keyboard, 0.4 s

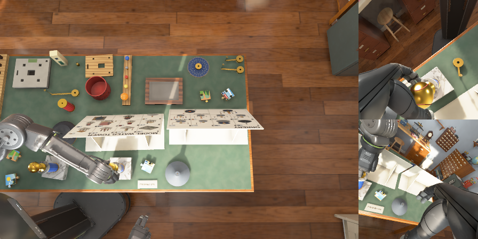R -144 918 -210, 0 100 0, 40 0 92, 72, tips 13 -4 105, 20 81 106, 6 82 105, -8 34 55, -18 33 50. L -305 1090 1, -6 85 53, -8 -53 84, 57, tips 12 -4 104, 20 -74 105, 5 -74 105, -9 -34 55, -18 -32 49. Base. Camera 2115, 0 98 20, 100 0 0

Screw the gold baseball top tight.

R> x1 L> d2 r1 w2 q50
